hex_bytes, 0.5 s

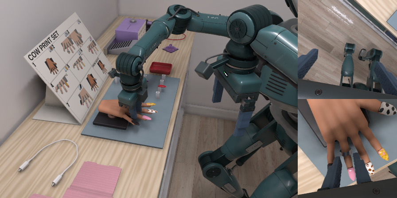R -37 592 717, 8 98 15, 44 -17 88, 24. L 182 389 469, 0 100 0, -19 0 98, 110. Base. Camera 666, 1 60 80, 100 -1 0

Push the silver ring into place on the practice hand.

80480184E800800800C82800800800800800800000800800800
